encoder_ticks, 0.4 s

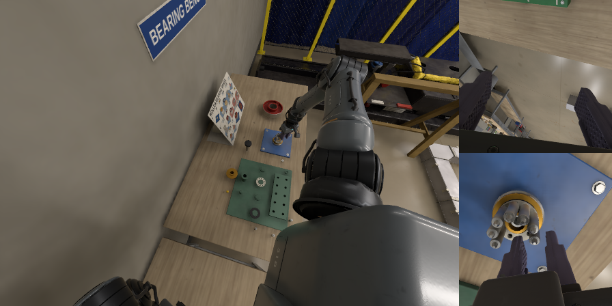R joints -27 93 -54 72 -10 20 133, 101 -743 946, 0 0 -100, -70 -72 0, 25. L joints 118 19 -122 135 -70 43 11, 200 189 1239, -53 37 -76, -15 -93 -35, 94. Torso joints 647. Base. Head -66 60. Camera 187 -60 1764, 20 -45 -87, -91 -41 0
1746,3111,1437,2868,1929,2281,3556,25,3390,2263,655,3583,1256,2534,2175,94,647,0,0,2048,1298,2734

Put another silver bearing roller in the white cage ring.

1736,3243,1319,3092,2072,2176,3617,25,3390,2263,655,3583,1256,2534,2175,94,647,0,0,2048,1299,2733
